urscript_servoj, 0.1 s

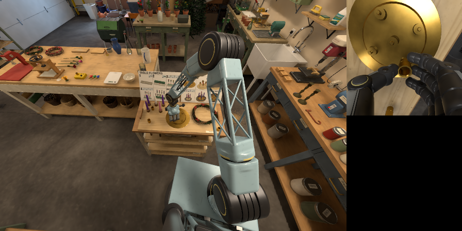R joints -21 50 17 108 -31 27 -147, 578 359 82, 0 0 -100, -89 -47 0, 22, tips 0 -22 174, 30 14 175, 0 23 177, -30 15 175. Torso joints 706. Camera 11 221 965, 55 13 -83, 23 -97 0
servoj([-0.3697, 0.8755, 0.3034, 1.8790, -0.5414, 0.4649, -2.5660])
rq_move(217)
set_thumb([0.000, -0.022, 0.174])
set_index([0.030, 0.014, 0.175])
set_middle([0.000, 0.023, 0.177])
set_ring([-0.030, 0.015, 0.175])
set_torso([0.706])

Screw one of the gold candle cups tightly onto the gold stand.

servoj([-0.4118, 0.8609, 0.2504, 1.8871, -0.4571, 0.4465, -2.4139])
rq_move(243)
set_thumb([0.000, 0.000, 0.166])
set_index([0.030, 0.009, 0.174])
set_middle([0.000, 0.008, 0.172])
set_ring([-0.030, 0.010, 0.174])
set_torso([0.705])
